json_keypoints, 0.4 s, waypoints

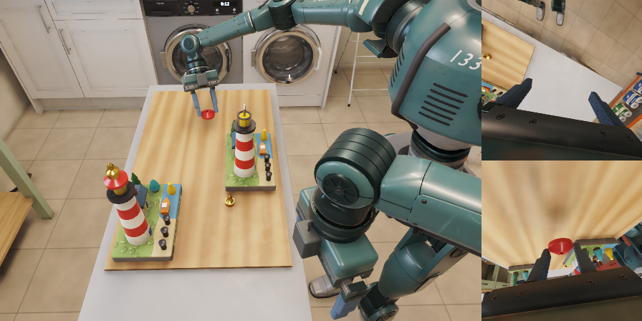R 460 -443 929, -4 62 -78, -100 -6 0, 45. L 421 240 1149, 0 0 -100, 0 100 0, 110. Base. Camera 582 422 1595, -18 -67 -72, -96 27 -1
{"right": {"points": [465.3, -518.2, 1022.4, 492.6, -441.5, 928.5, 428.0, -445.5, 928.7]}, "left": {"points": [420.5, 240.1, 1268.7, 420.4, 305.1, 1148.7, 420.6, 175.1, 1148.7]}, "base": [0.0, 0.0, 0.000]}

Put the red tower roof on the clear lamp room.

{"right": {"points": [431.3, -435.5, 1139.1, 468.5, -365.7, 1044.8, 413.9, -357.6, 1045.3]}, "left": {"points": [420.2, 240.2, 1268.8, 420.2, 305.2, 1148.8, 420.3, 175.2, 1148.8]}, "base": [-0.1, -0.1, 0.000]}
